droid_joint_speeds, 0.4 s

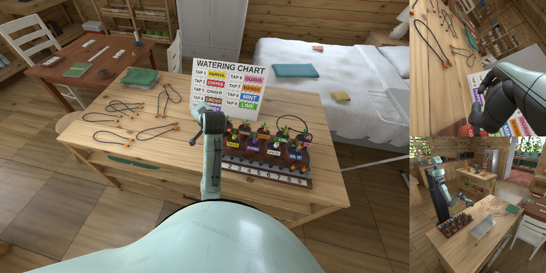R joints -12 16 130 9 -94 -35, 606 145 977, 40 -14 -91, 68 71 19, 11, tips 22 35 129, 24 78 131, 8 52 90, -13 48 80. Torso joints 575. Base. Camera 103 18 1548, 59 15 -79, 25 -97 0

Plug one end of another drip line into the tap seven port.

[-0.45, 0.22, -0.52, -0.41, 0.15, 0.54, 0.91, 0.000, 0.000, 0.000, 0.000, 0.000, 0.000, 0.000, 0.000, 0.000, 0.000, 0.000, 0.000, 0.000, 0.000, 0.000, 0.000]
